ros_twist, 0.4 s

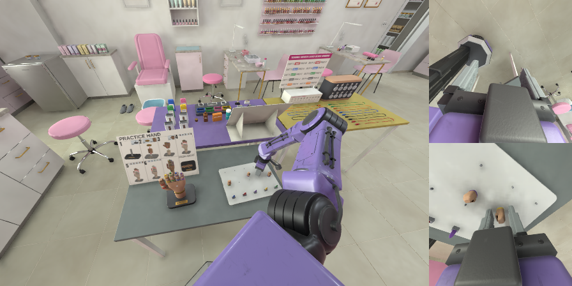R 306 -605 34, 0 0 -100, 25 -97 0, 35. L 298 439 370, 0 0 -100, 99 12 0, 94. Head -42 45. Camera 110 -55 801, 53 -47 -71, -67 -74 0

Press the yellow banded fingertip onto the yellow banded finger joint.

right_twist: {linear: {x: 0.001, y: 0.001, z: -0.005}, angular: {x: 0.00, y: 0.00, z: 0.00}}
right_gripper: {position: 0.035}
left_twist: {linear: {x: 0.000, y: 0.000, z: 0.000}, angular: {x: 0.00, y: 0.00, z: 0.00}}
left_gripper: {position: 0.094}
head: {pan: 0.00, tilt: 0.00}
